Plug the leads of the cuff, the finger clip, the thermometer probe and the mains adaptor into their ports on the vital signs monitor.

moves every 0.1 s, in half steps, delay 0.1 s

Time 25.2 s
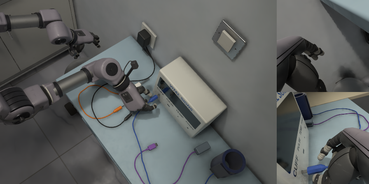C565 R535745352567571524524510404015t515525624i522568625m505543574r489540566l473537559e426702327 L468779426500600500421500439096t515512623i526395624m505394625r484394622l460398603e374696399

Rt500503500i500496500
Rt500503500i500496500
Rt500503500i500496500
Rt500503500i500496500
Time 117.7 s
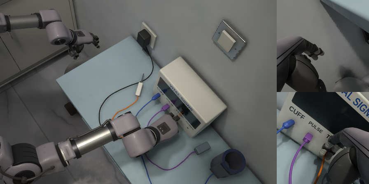C565 R546746326520597515577475559077t509488623i524580623m505581625r489540566l473538559e441696283 L467780426500600500421500439096t515512623i526395624m505394625r484394622l460398603e374696399

Ri500499502m500513501
Ri500496502
Ri499495502
hold
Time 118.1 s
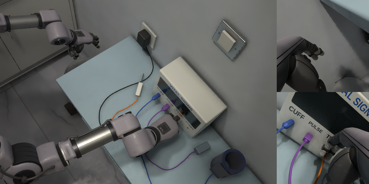C565 R546746327520597515577475559075t509488623i523578625m505579626r489540566l473538559e441695284 L467780426500600500421500439096t515512623i526395624m505394625r484394622l460398603e374696399

Ri500500501
Ri500502501m500513500
R507496507t506507502i500496500m500475481
R501498502t506510502i500493500m500464448
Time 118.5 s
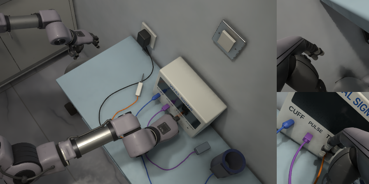C565 R546746327520597515577475559075t509489623i523577626m505579626r489540566l473538559e441695284 L467780426500600500421500439096t515512623i526395624m505394625r484394622l460398603e374696399

R494496494t504512501i499490499
R486490485t501512500i499493499m500491471
R484482486t500511500i499494500
R488470491t500511500i499496500
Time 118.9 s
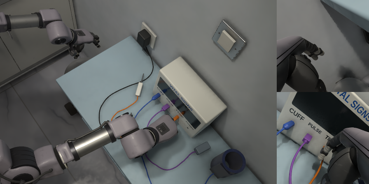C565 R545744325521597516576474559037t515504624i522567625m505544575r489540566l473538559e440696281 L467780426500600500421500439096t515512623i526395624m505394625r484394622l460398603e374696399

R490468495502504503500t500511500
R491476496507512507500t500511500
R488484500511516510500t500511500
R484488501514518510500t500511500
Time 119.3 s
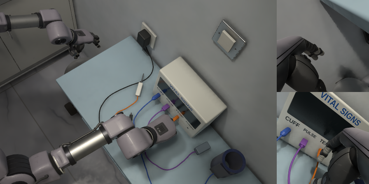C565 R542738324519597518581475553022t515517625i522564625m505544574r489540566l473538559e438696275 L468779426500600500421500439096t515512623i526395624m505394625r484394622l460398603e374696399

R482490502514520510500
R480494503512520512500t501503499i500495499m500500499r500500499
R479496504512520512500t500501500i500499500m500499500r500499500
R475496506512520512500t500503500i500501500m500500501
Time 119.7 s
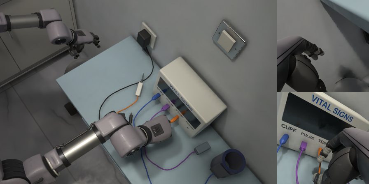C565 R538736325514596525590477538012t515526624i522561625m505544574r489540565l473538559e435697273 L468779426500600500421500439096t515512623i526395624m505394625r484394622l460398603e374696399

R472498508512518512500t500503500i500499500m500500499
R471500511514518510500t500501500i500501500m500501500
R469500510514520510500t500501500
R468502508512520512500t500501500m500500501
